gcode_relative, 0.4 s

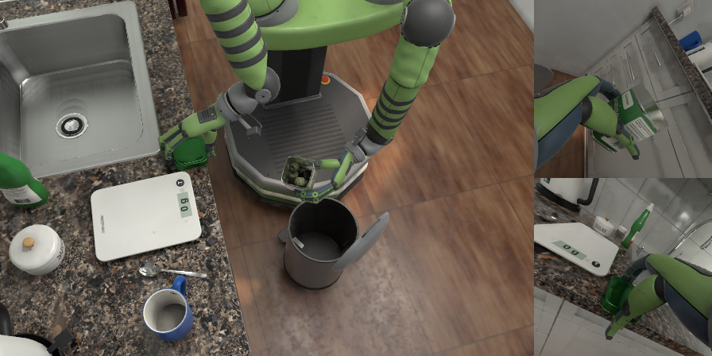R 455 -455 908, 0 -31 -95, 0 -95 31, 86, tips 15 -10 146, 23 91 144, 6 91 143. L 478 -187 733, -29 -94 -19, -93 22 31, 81, tips 15 7 145, 23 -88 144, 5 -89 144. Camera 1052 -443 1837, -46 13 -88, 26 97 1

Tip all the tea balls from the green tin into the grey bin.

T1 G91 G1 X0.5 Y-0.1 Z-0.2 A0.0 B0.0 C0.0 S85.5
T1 M100 (thumb) -1.4 -24.0 -5.0
T1 M100 (index) 1.5 22.1 2.5
T1 M100 (middle) 0.5 13.8 2.6
T2 G91 G1 X-17.1 Y57.0 Z-71.9 A4.9 B4.4 C0.3 S65.7
